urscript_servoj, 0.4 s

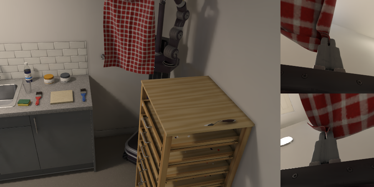R joints 5 -10 -15 75 11 45 -8, 401 -189 993, 100 5 -7, -5 100 0, 2. L joints -16 -13 -20 78 -19 52 14, 357 163 992, 99 -2 -10, 2 100 0, 3. Torso joints 981. Camera 1979 1026 1334, -74 -43 -52, -53 85 5
servoj([0.0893, -0.1804, -0.2585, 1.3111, 0.1944, 0.7832, -0.1467]) # right
rq_move(249) # right
servoj([-0.2818, -0.2218, -0.3412, 1.3631, -0.3367, 0.9071, 0.2412]) # left
rq_move(248) # left
set_torso([0.981])

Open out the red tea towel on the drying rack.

servoj([0.2703, -0.2408, -0.2019, 1.4709, 0.2755, 0.8828, -0.2407]) # right
rq_move(255) # right
servoj([-0.4181, -0.2840, -0.2723, 1.5692, -0.3647, 0.8985, 0.3252]) # left
rq_move(242) # left
